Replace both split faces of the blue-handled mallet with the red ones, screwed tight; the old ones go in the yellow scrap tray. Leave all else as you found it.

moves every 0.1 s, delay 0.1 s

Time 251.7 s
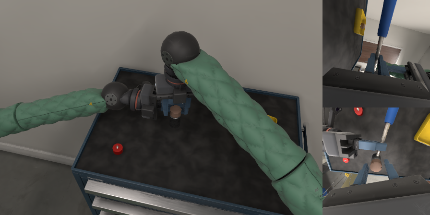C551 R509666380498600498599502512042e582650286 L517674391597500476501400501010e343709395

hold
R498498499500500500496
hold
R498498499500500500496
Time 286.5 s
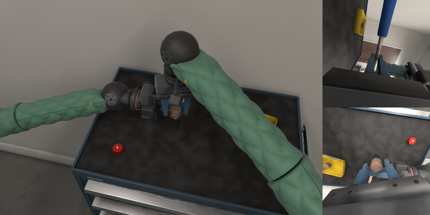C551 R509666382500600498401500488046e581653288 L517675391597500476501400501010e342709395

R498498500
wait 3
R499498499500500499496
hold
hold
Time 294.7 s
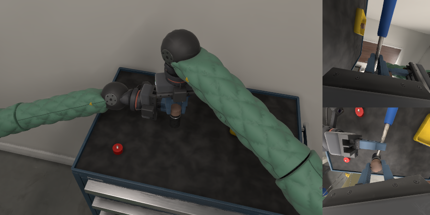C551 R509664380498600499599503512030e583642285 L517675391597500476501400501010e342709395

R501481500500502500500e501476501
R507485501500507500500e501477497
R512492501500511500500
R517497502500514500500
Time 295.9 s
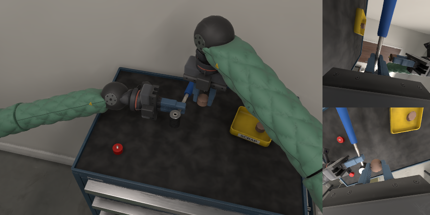C551 R529658384499600500590501457029e586633275 L516674391597500476501400501010e342709395

R520500504500519500500
R517505505500518500500
R516509505500519500500
R514512505500518499500
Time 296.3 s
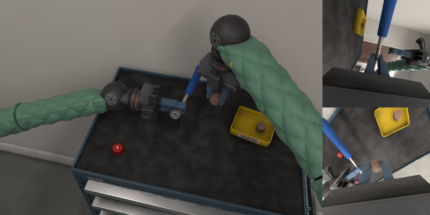C551 R538660386499600500576501435029e587634273 L517674391597500476501400501010e342709395

R514512505501518499500
R514511505501518500500e500504502
R514511504500519500500
R514511504500518500500
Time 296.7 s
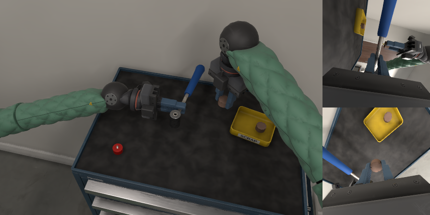C551 R544666388499600500556501417029e587635272 L517674391597500476501400501010e342709395

R513512505500518500500
R514512506500519500500
R513511506500518499500
R514510506501518499500
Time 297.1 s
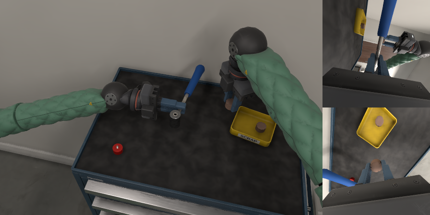C551 R550671391499600500532501405029e587637272 L517675391597500476501400501010e342709395

R513510505501518499500
R514511505500519500500
R514512505500519500500
R515512505500518500500
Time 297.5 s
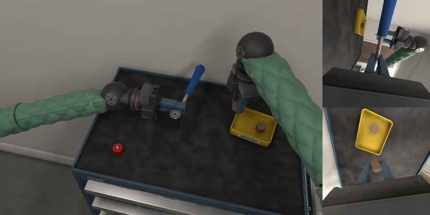C551 R557677394499600501506501400029e587639272 L516674391597500476501400501010e342709395

R515511505500518499500
R514511505500518500500
R513513505501517500500e498505507
R510521503501515500500
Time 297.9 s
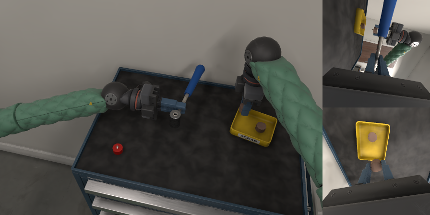C551 R563682397499600501480500402029e587641272 L517675391597500476501400501010e342709395

R508527500500512499500
R505528499500508499500
R504525499500506500500
R503519500501505500500
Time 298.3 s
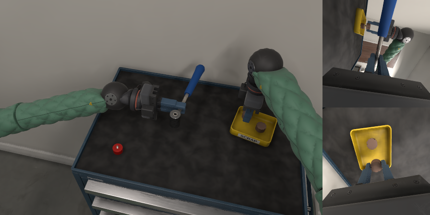C551 R567694397500600501465501406029e587645271 L517674391597500476501400501010e342709395

R502513500
R500506500500502500500
R499500499500501500500
hold
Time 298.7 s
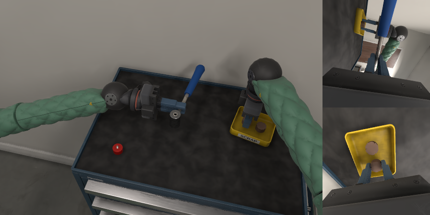C551 R568699398500600501461501408029e587647271 L517674391597500476501400501010e342709395

hold
hold
R499500500
R499502500
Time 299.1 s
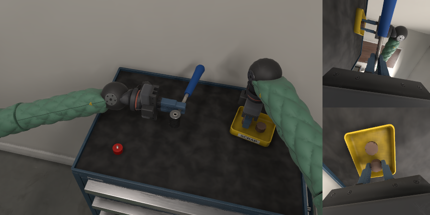C551 R568699398500600501461501408029e587647271 L517674391597500476501400501010e342709395

R498503500
R498503499
R498503499
R498503499
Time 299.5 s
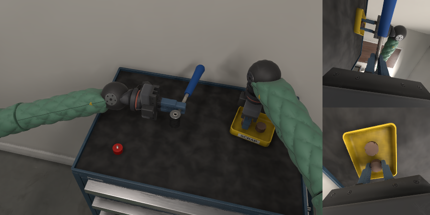C551 R568701398500600501461501408029e587647271 L517674391597500476501400501010e342709395

R499498499
hold
hold
hold
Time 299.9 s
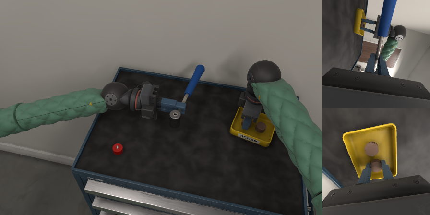C551 R568701398500600501461501408029e587647271 L517675391597500476501400501010e342710395

hold
R498498499
R498498499500500500521
R498498500
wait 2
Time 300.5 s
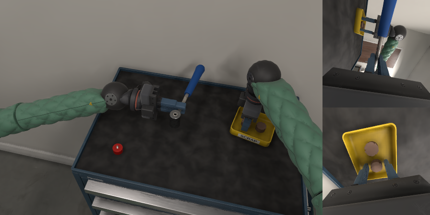C551 R568701398500600501461501408050e587647271 L517675391597500476501400501010e342709395

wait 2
R499497499
R499491499
R499484499
R499475500
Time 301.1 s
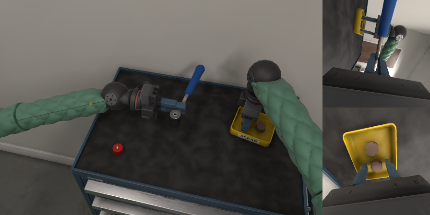C551 R568699398500600501461501408050e587647271 L517675391597500476501400501010e342709395

R499469500
R499460500
R499453499500501500500
R499450496
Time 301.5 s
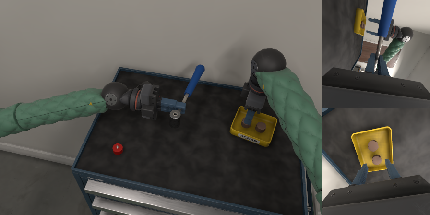C551 R568686398500600501461501408050e587642272 L517675391597500476501400501010e342709395

R498450494500502500500
R497451494
R496450495500502499500e497483510
R497457495500502499500 L499498498503500500500
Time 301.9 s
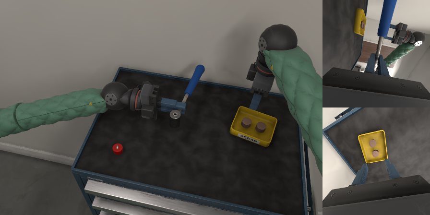C551 R568666396500600501459501409050e587635272 L517674391597500476501400501010e342709395

R497463495499502500500 L499498497504500501500
R498472496 L499499496506500502500
R498479497500501500500 L499498496508501504500
R498488498 L498499495510501505500
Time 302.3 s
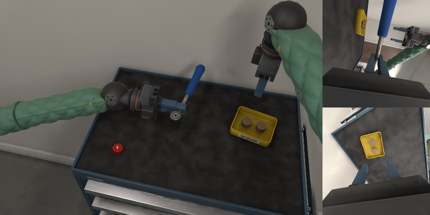C551 R568653395500600501457501410050e587631273 L517675390597504476503400495010e342706397

L498499493512501506500
L498500492514501507500
L499501493516501508500
L498502493516502508500
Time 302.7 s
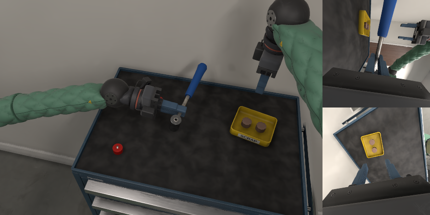C551 R568651395500600501456501410050e587631273 L517676388596518476513403479010e342697402

L498502492516503508500
L498501491515504508500
L498502491516504509500e510473512
L498502492515505509500
